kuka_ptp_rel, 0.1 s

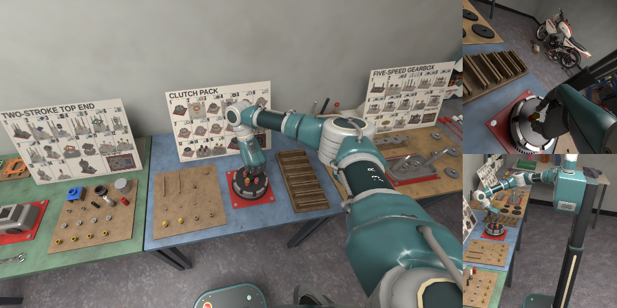R joints 69 28 -91 65 91 -107 -157, 503 -181 903, 0 -1 -100, -96 -28 0, 10, tips 15 29 124, 16 64 125, 6 44 74, -10 40 66, -21 39 60. Torso joints 814. Base. Head -11 53. Camera 128 -18 1527, 59 -11 -80, -19 -98 0

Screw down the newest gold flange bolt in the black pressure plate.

PTP_REL {A1 -0.12, A2 0.54, A3 0.35, A4 0.61, A5 0.16, A6 0.34, A7 0.94}
GRIP(5.7)
SET_thumb({thumb_x -0.1, thumb_y 4.1, thumb_z 0.2})
SET_index({index_x -0.5, index_y -3.0, index_z 0.2})
